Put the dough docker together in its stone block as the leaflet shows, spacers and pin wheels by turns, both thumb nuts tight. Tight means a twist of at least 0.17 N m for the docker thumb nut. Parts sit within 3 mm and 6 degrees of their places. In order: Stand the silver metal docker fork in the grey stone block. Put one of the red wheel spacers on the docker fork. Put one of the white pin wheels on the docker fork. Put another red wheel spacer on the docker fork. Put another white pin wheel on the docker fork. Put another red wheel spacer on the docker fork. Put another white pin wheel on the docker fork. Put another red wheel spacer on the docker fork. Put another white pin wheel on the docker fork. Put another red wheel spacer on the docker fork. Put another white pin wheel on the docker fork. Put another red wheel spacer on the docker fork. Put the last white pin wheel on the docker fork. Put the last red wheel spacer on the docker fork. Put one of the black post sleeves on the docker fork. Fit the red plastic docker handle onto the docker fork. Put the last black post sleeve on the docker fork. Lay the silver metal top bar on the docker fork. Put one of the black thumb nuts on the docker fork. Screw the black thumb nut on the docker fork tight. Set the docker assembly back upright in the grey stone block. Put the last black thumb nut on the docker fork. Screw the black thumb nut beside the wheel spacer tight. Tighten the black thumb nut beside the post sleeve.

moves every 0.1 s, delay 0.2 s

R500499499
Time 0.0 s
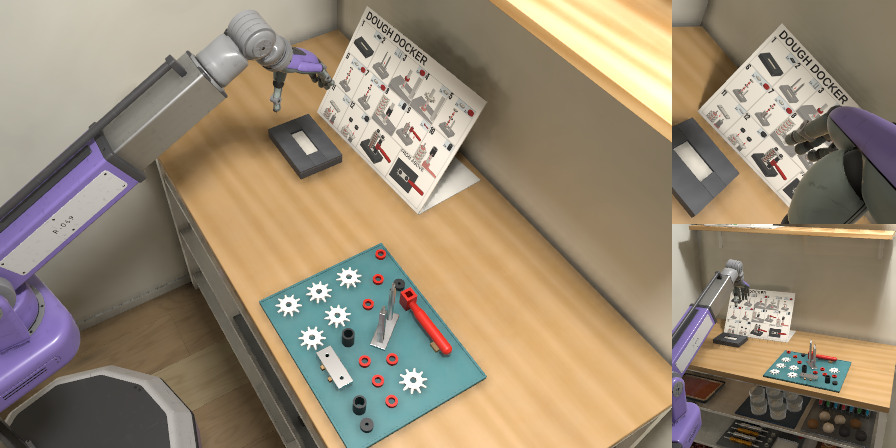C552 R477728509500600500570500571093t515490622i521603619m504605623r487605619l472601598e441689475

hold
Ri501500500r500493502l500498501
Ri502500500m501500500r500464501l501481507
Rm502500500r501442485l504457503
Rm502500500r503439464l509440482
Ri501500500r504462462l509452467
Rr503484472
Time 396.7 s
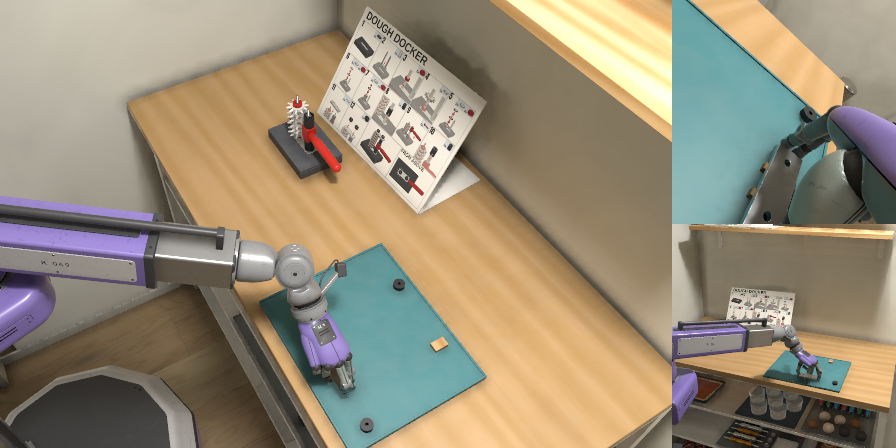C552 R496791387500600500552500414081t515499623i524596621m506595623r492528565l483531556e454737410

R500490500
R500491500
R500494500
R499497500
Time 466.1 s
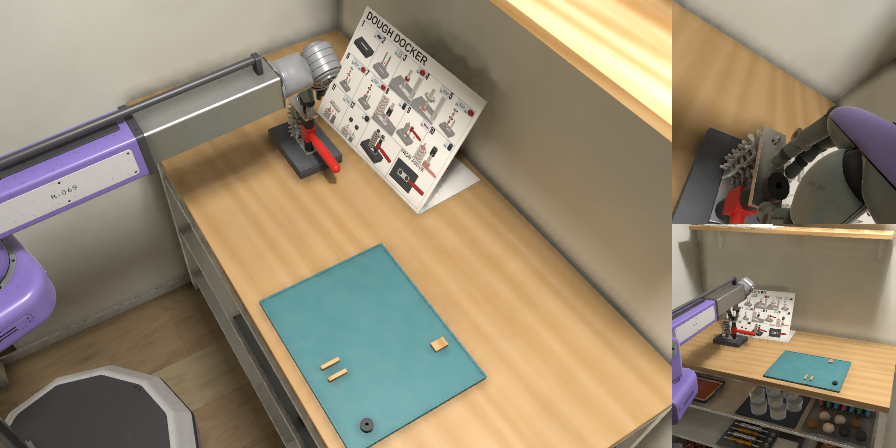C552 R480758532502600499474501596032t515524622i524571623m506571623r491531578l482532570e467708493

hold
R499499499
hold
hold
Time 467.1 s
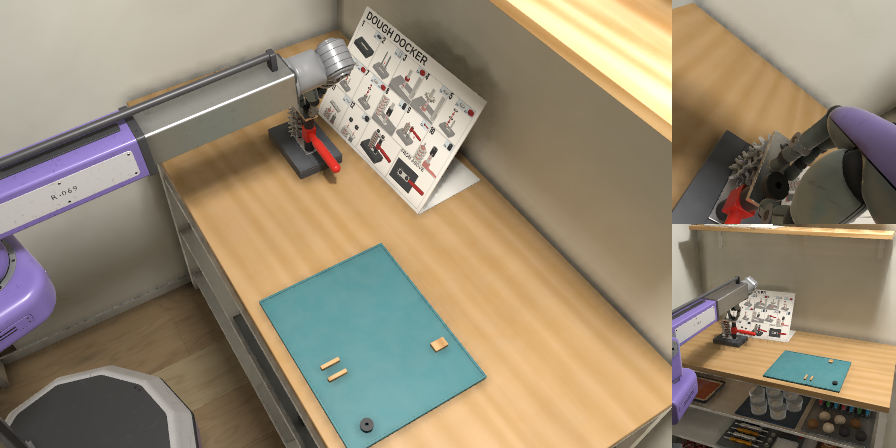C552 R480758532501600499458501591024t516528622i524566623m506568623r491531578l482532570e474708496

Rt500499500i499500500
Rm500495500
Rt500505498i499496499m500499499
Rt501511497i499494499m500498499r500499497l501500498
Rt501512497r500499496l502499496
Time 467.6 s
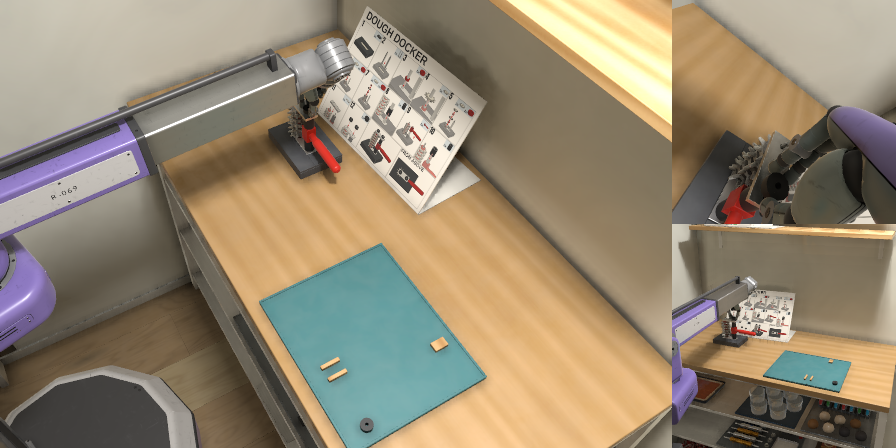C552 R480758532501600499458501591020t515528622i524564623m506562623r491531578l482532570e474708496

Ri499494499m500496499r500499496
R499499499501501500500m500496498r500499496l502499496
R499499499501507500500r500499496l501499496
R499499499500516500500m500496498r500499496l501499496
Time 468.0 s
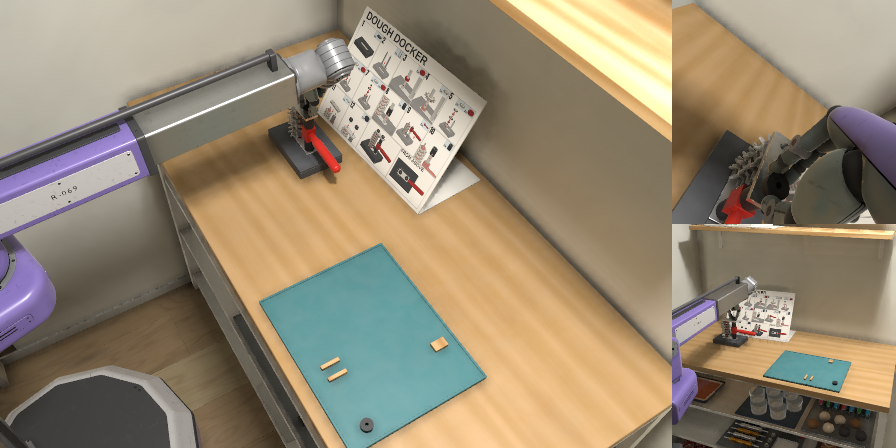C552 R480758532501600500458501591018t515530622i524563623m506563623r492530575l483531566e474708495

R499499499500526500500r500499496l501499496
R499499499500535500500r500499496l501500497
R499499498500540500500t502511497i499494499r500499496l501500497
R499499498500541499500t502513496m500495498r500499496
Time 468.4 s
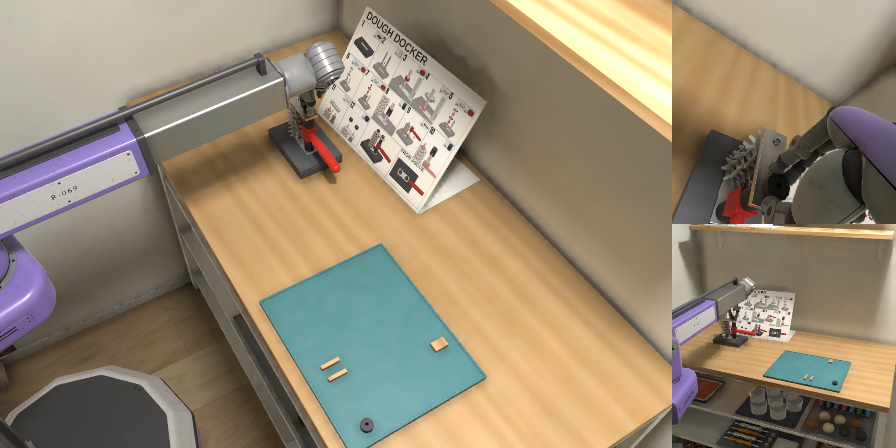C552 R480758532500600500484500599018t514530622i524562623m506563622r492529570l484530561e469709493

R499499499500541499500t503513496i499493498m500494498r500500496l500500498
R499499499500540499500l500501499
R500499499500540499500r500500497l500501499
R500499499500541499500
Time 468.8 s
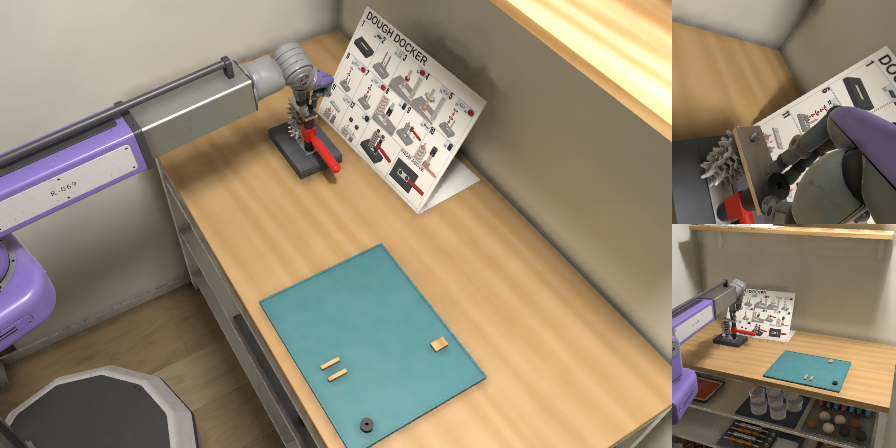C552 R480758532499600499540501592017t514530622i524562623m506563623r492528566l484530558e454709491

R500499499500541499500
R499499499500540499500r500501498
R499499500500541499500
R500499500499541499500
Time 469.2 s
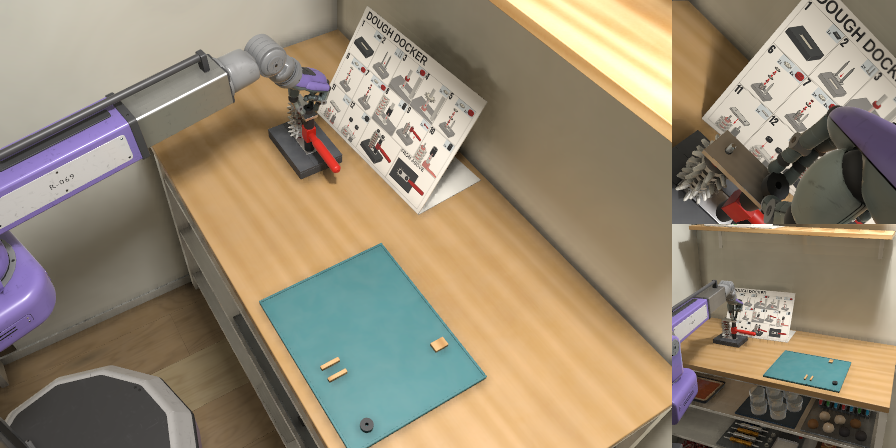C552 R481758532499600500582501557017t515530622i524563623m507563622r492528565l483531557e442709496

R500499500499541500500
R500499499499541500500
R500499499499541500500
R500499499499540500500
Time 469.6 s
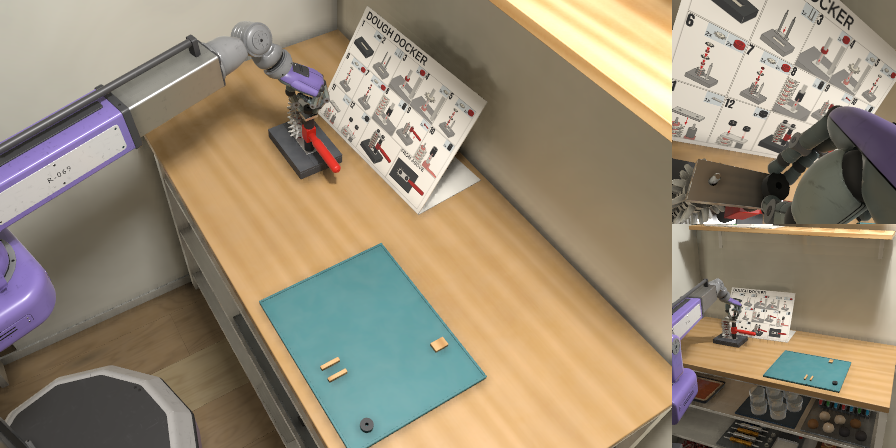C552 R481758532499600501600501503017t514530622i524562623m507563623r492529564l483531556e435709508

R500499500499540500500
R500499499499541500500
R500499499499541500500
R499499499499541500500
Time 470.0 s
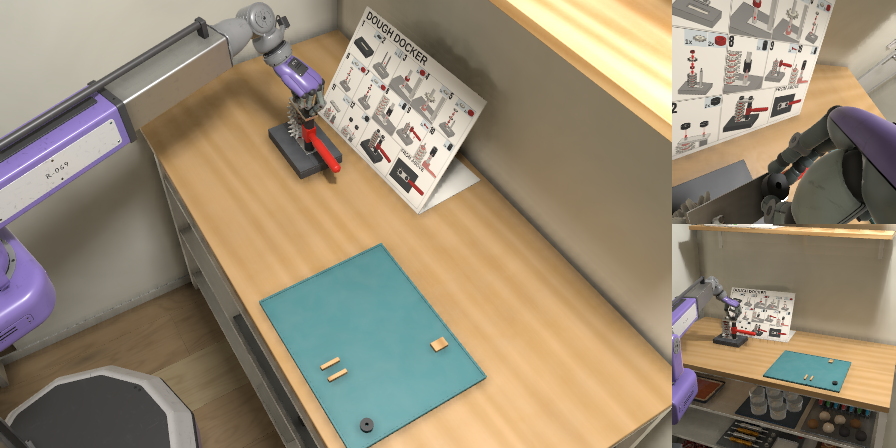C552 R481758532500600501586501449017t514530622i524562623m506563623r492529564l483531556e437709522

R500499499499541501500
R500499499499539501500
R500499499499533501500
R500499499499525501500
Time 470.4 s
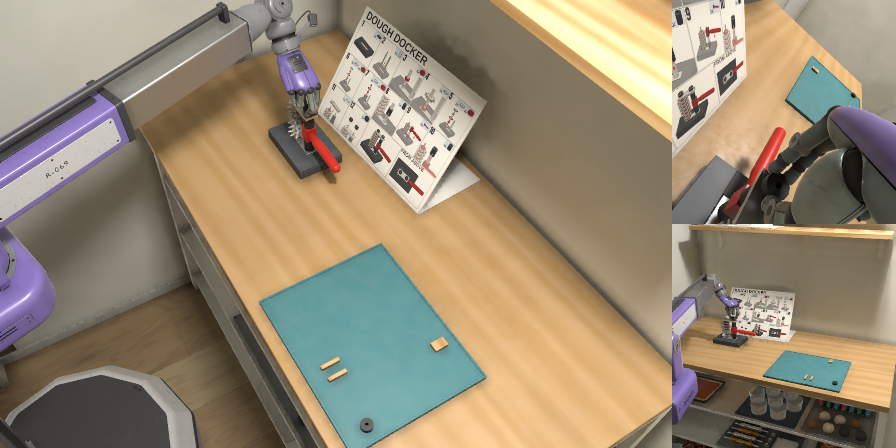C552 R481758532500600501545501411017t514530622i524562623m506563623r492529564l483531556e446709535

R500499499500514501500
hold
hold
hold
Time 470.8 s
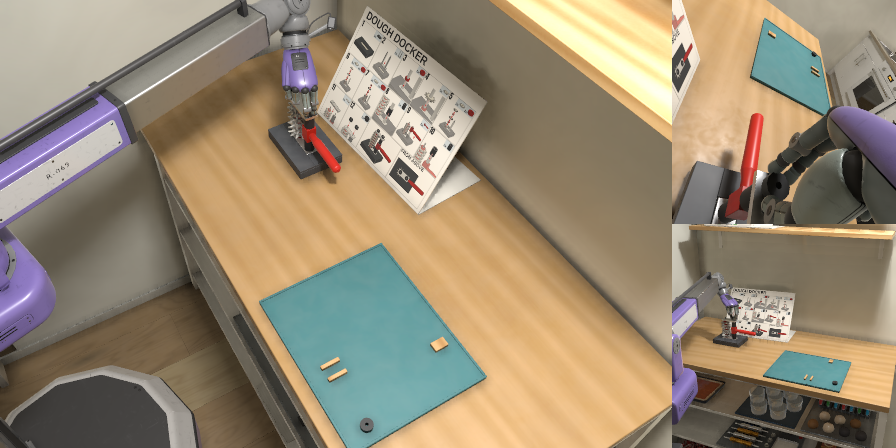C552 R481758532500600500517500401017t514530622i524562623m506563623r492529564l483531556e455709540

Rt502506499i499497500m500497499
Rt500499500i500501500m500501500r500500499
Rr500500499
Rr499500500
Rt500499500i500501500m500501500r499500500
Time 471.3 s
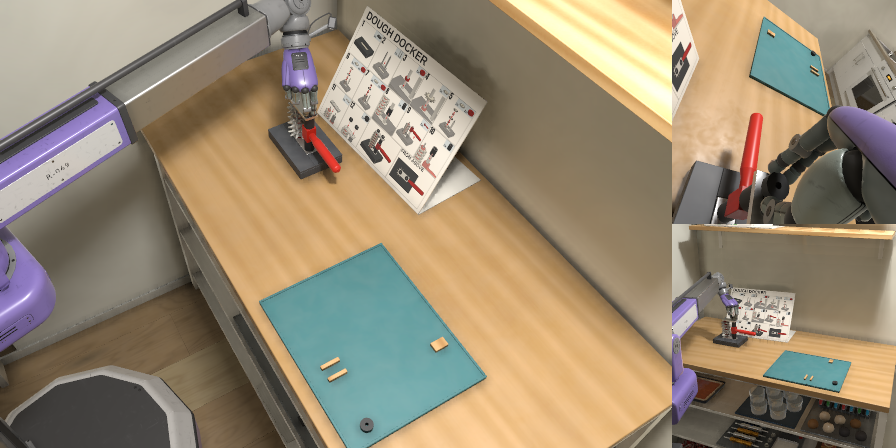C552 R481758532500600500517500401020t514529622i524564623m507564623r492529564l483531556e455709540

Ri500502500r500500499
Rt500495500i501509500m500506500r500500501l500500501
Ri500507500m500508500r500500503l500500502
Rt501496500i499504500m500505500r499502510l500500508
Rl500499508
Rl499501509
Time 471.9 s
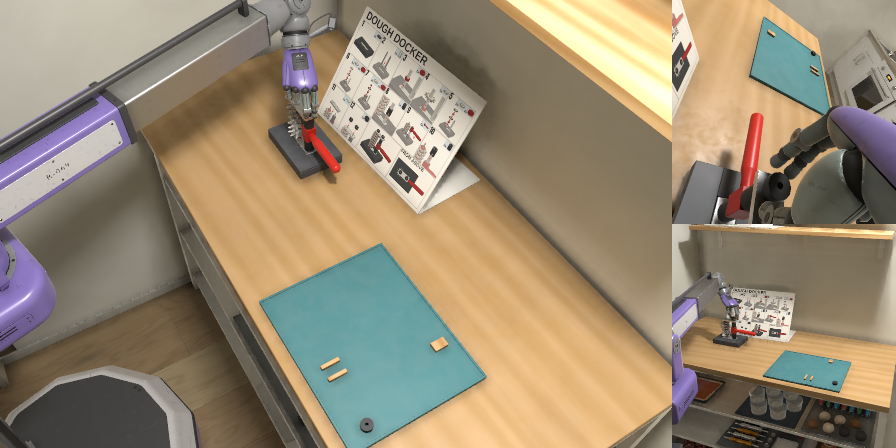C552 R481758532500600500517500401032t514524622i525571623m507571623r492529567l483531558e455709541

Rr500501503
Rr500501503l500502504
hold
Rl500501502
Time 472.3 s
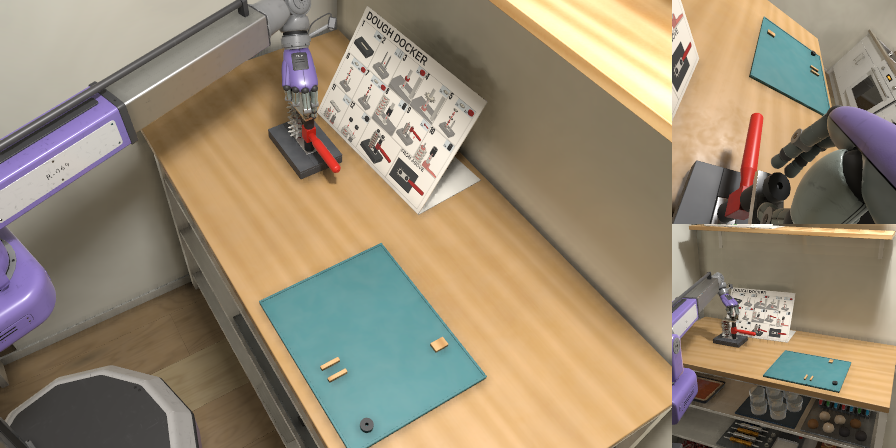C552 R481758532500600500517500401033t515523622i524571623m507572623r491531576l482532568e455709540

Rr500500501l500500502
hold
R499499498500499500500
R499499498500493500500
R499499499500484500500
R499499499500469500500
R500499499500455500500
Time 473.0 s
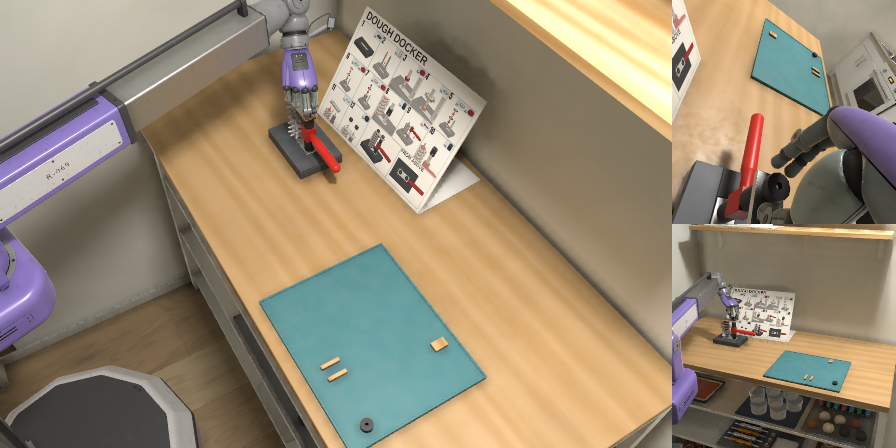C552 R481758532500600500521500402033t515523622i524571623m507572623r491531578l482532570e454709540

R500498498500447500500
R499498498501445499500
R499498498501445499500
R499499498501445499500
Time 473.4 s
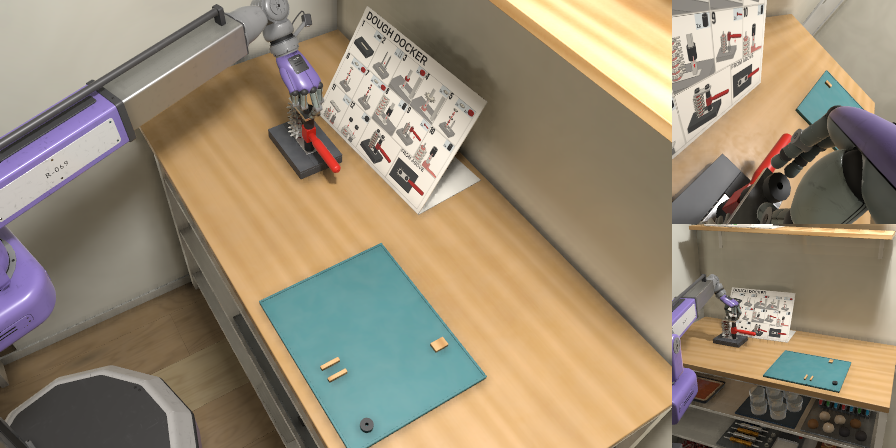C552 R481758532499600499569501428033t515523622i524571623m507572623r491531578l482532570e442709531

R500499498501444499500
R500499498501444500500
R500499498501446500500
R500499498502445500500
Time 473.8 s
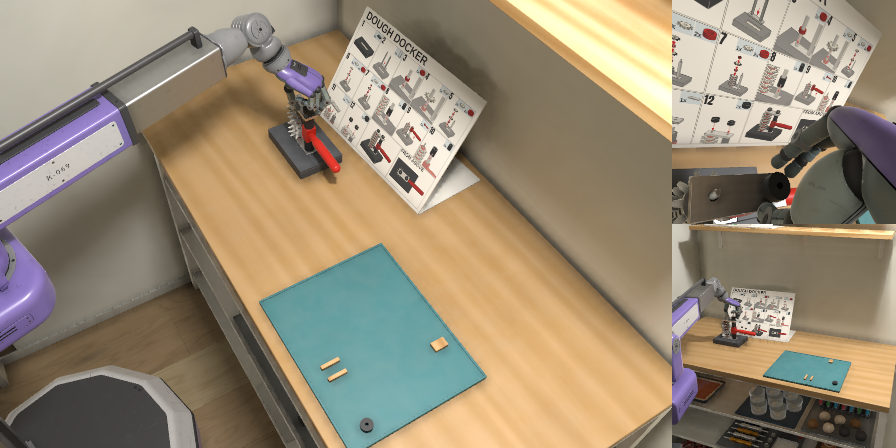C552 R481758532499600499600501497033t515523622i524571623m507572623r491531579l482532570e435709512

R500499498502445500500
R501498498502446500500
R501498499502446501500
R501499499502445501500
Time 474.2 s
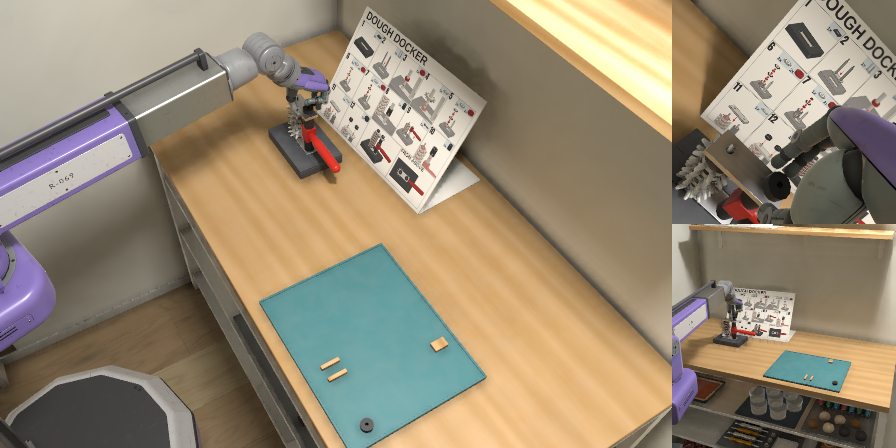C552 R480758532500600498573501568033t515523622i524571623m507572623r491531579l482532570e442709496

R500499499501444501500
R500499499501447501500
R500498499501456502500
R500498498501467502500
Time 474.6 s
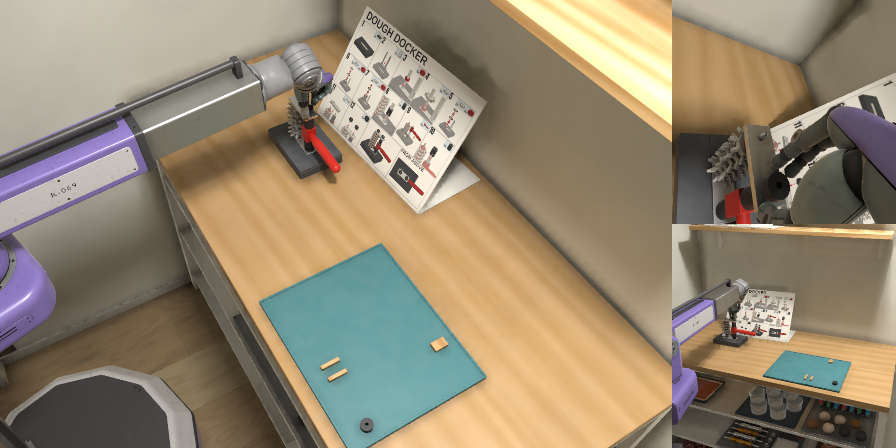C552 R480758532501600499506501600033t515523622i524571623m507572623r491531579l482532570e460709491

R500499498500481501500
hold
hold
hold
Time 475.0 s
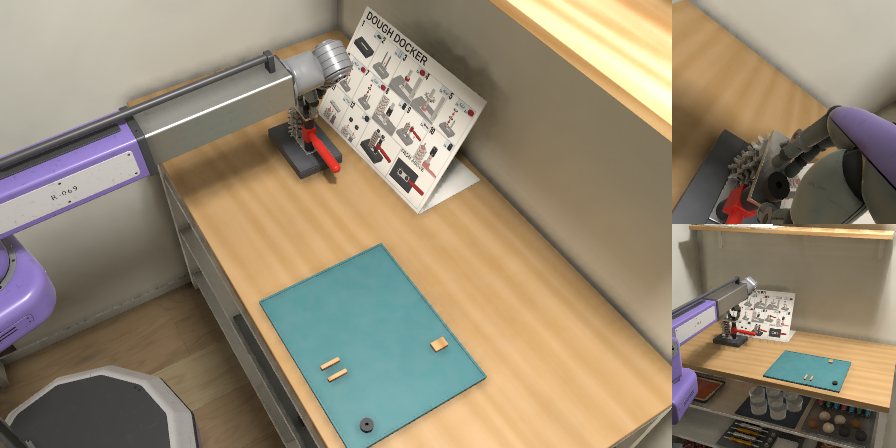C552 R480758532501600500459501591033t515523622i524571623m507572623r491531579l482532570e473709495

Rt500504500i500493500m500497500
Rt500506500i500491499m500495500
Ri500491499m500495500
Rt500505500i500494499m500495500
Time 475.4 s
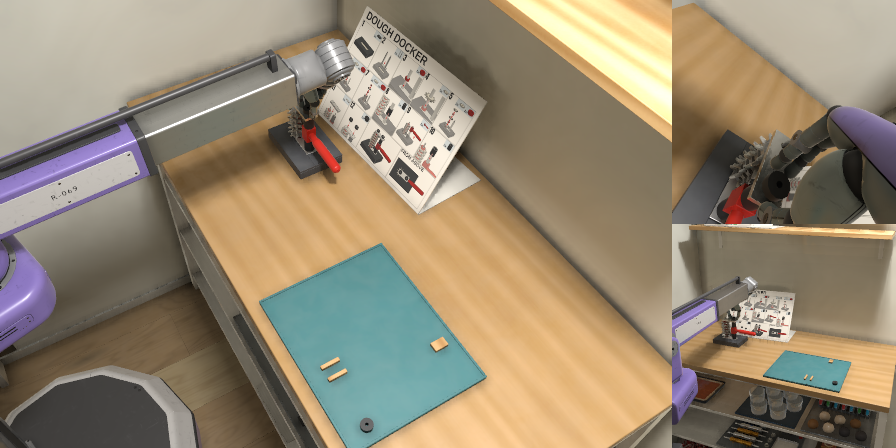C552 R480758532501600499458501591028t515525622i524568623m507570623r491531579l482532570e474709495

Rt500505500i499500500m500495500
Rt500500499i500501500m500495500
Rt500502499i500499500m500499500
Rt500506498i500495499m500497498r500499498
